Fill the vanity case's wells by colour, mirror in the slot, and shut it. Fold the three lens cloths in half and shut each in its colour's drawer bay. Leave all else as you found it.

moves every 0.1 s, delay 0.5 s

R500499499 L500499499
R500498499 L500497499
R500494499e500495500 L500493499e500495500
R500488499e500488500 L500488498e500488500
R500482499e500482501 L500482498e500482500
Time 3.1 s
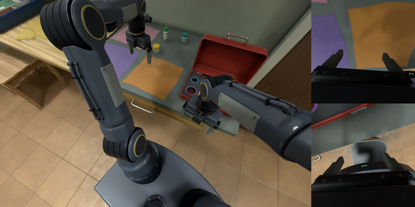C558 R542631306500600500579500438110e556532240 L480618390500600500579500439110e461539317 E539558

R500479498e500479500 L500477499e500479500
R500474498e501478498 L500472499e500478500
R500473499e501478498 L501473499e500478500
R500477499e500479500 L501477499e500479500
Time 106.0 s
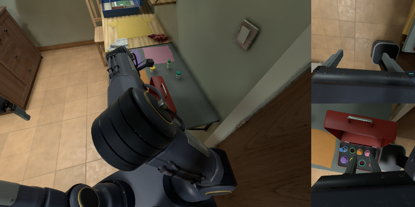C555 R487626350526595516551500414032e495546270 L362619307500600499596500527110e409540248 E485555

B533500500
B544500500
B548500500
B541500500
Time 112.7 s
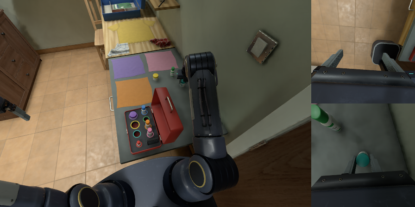C555 R549681421501597526600500497032e540579343 L361619307500600499596500527110e409540248 E485555

hold
hold
hold
R501490499
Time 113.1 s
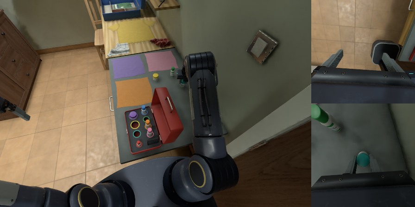C555 R549681421501596526600500497032e539579343 L361619307500600499596500527110e409540248 E485555

R501479499
R500465499499500501500e497483490
R498459497
R493460496
R486464495500499500500
R477473492500498500500
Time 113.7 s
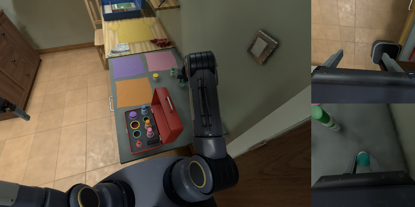C555 R549679421501596526600500497032e540578342 L361619307500600499596500527110e409540248 E485555

R469479489500497500500
R463486485500496500500
R460490484500496500500
R458491483500496500500
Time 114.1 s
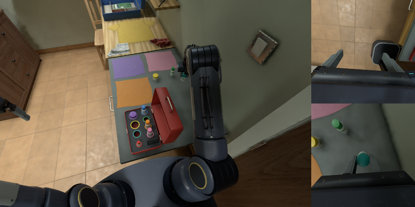C555 R546662420500597526600501497032e538568337 L361619307500600499596500527110e409540248 E485555

R457490482499496500500
R457490482499496500500
R457490482500496500500
R459491483500496501500
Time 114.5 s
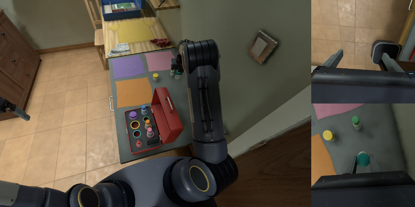C555 R532655415499597526600501502032e531561331 L361619307500600499596500527110e409540248 E485555

R459491483500496501500e479495486
R459492482500496500500
R459492481500496500500
R460492480500496500500
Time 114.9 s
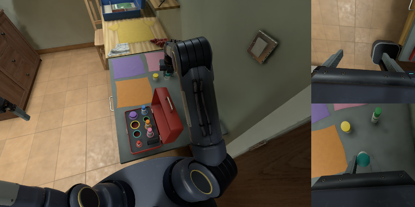C555 R514651408498597525600500508032e523557325 L361619307500600499596500527110e409540248 E485555

R462492478500496500500
R464493475500496500500
R468494471500497501500
R474496468500498501500
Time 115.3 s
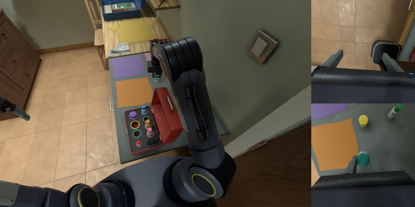C555 R497648401496597525599501514032e515555318 L362619307500600499596500527110e409540248 E485555

R479497465
R483498460
R487498457
R490498454
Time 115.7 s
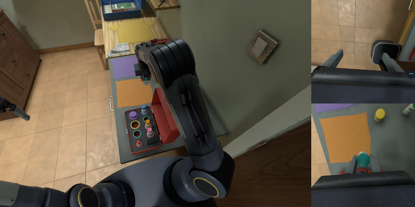C555 R483646392495597525598501518032e511553313 L362619307500600499596500527110e409540248 E485555

R493498454
R493499454
R493500455
R495502455e496493469
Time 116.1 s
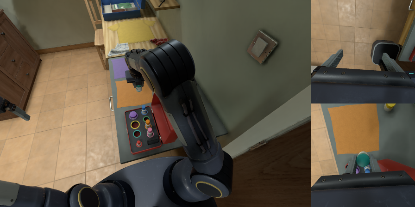C555 R475645377494597525598501519032e508548303 L362619307500600499596500527110e409540248 E485555

R498504456e497494469
R501507457e500494473
R505511455e503495475
R509514456
